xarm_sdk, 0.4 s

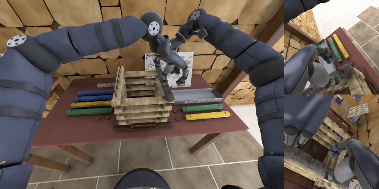R 591 -127 315, 0 0 -100, -6 100 0, 41, tips 15 19 124, 24 75 125, 6 75 126, -10 40 67, -22 39 60. L 454 -136 316, 0 0 -100, -6 100 0, 41, tips 15 -19 125, 23 -75 126, 6 -75 126, -10 -40 66, -21 -39 60. Base. Head -1 45. Camera 131 -1 568, 71 -1 -71, -2 -100 0
right.set_servo_cartesian([590.6, -126.7, 315.5, 179.8, -0.1, -176.5])
right.set_gripper_position(366)
right.move_thumb(15.0, 18.8, 123.9)
right.move_index(23.7, 75.3, 125.3)
right.move_middle(6.4, 75.0, 125.7)
right.move_ring(-9.9, 40.0, 66.5)
right.move_little(-21.6, 39.1, 59.9)
left.set_servo_cartesian([453.9, -136.0, 316.1, -180.0, -0.3, -176.3])
left.set_gripper_position(367)
left.move_thumb(15.3, -18.8, 124.6)
left.move_index(23.3, -75.2, 125.5)
left.move_middle(6.4, -75.2, 125.6)
left.move_ring(-10.0, -40.3, 66.0)
left.move_little(-21.0, -39.4, 59.6)
base.move(0.0, 0.0, 0.0)
head.move(-0.9, 45.1)

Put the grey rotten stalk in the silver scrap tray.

right.set_servo_cartesian([591.1, -126.8, 267.2, 179.8, -0.1, -176.6])
right.set_gripper_position(369)
right.move_thumb(15.1, 18.6, 123.9)
right.move_index(23.7, 75.0, 125.6)
right.move_middle(6.4, 75.2, 125.7)
right.move_ring(-9.9, 40.0, 65.8)
right.move_little(-21.2, 38.4, 59.4)
left.set_servo_cartesian([455.4, -135.4, 267.0, -180.0, -0.3, -176.2])
left.move_thumb(14.9, -18.3, 124.6)
left.move_middle(6.4, -74.5, 125.7)
left.move_ring(-10.0, -40.3, 65.9)
left.move_little(-21.3, -39.4, 58.9)
